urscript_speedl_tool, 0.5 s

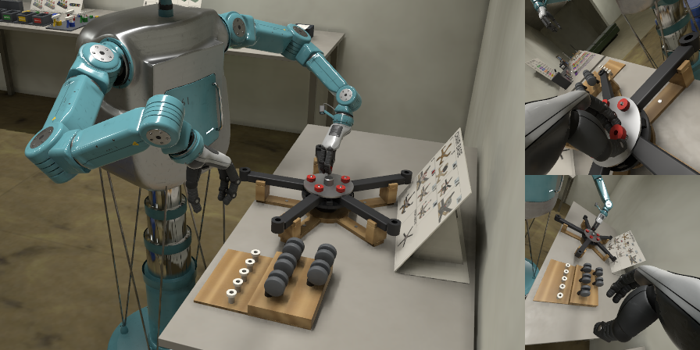R -88 572 1002, 0 100 0, 77 0 63, 46, tips 15 16 125, 23 77 125, 6 77 126. L 221 820 1656, -1 100 -1, 41 1 91, 19, tips 15 -29 124, 24 -65 125, 6 -62 125. Base. Camera 941, 1 46 89, 100 -2 0

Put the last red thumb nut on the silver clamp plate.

speedl(in_tool([0.000, 0.000, 0.000, 0.00, 0.00, 0.00]), a=5) # right
rq_move(133) # right
set_thumb([0.000, 0.000, 0.000]) # right
set_index([0.000, 0.000, 0.000]) # right
set_middle([0.000, 0.000, 0.000]) # right
speedl(in_tool([0.002, -0.003, 0.021, 0.00, 0.01, 0.63]), a=5) # left
rq_move(250) # left
set_thumb([0.000, -0.004, -0.001]) # left
set_index([-0.001, 0.005, 0.000]) # left
set_middle([-0.002, 0.002, -0.002]) # left
set_base([0.000, 0.000, 0.000])
